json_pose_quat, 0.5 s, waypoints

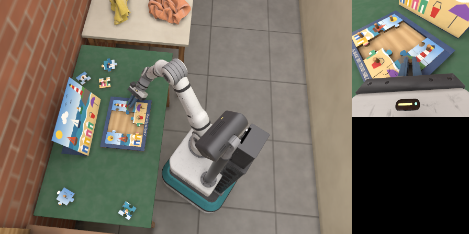R 549 54 33, 10 79 -61, 99 -13 0, 10. Base. Camera -77 502 1560, 21 -33 -92, -82 -57 1
{"arm": {"position": [0.549, 0.054, 0.033], "rotation": [0.292, -0.675, -0.591, -0.332], "gripper": 0.010}, "base": [0.000, 0.000, 0.000]}

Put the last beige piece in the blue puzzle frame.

{"arm": {"rotation": [0.292, -0.676, -0.590, -0.331], "gripper": 0.034}}
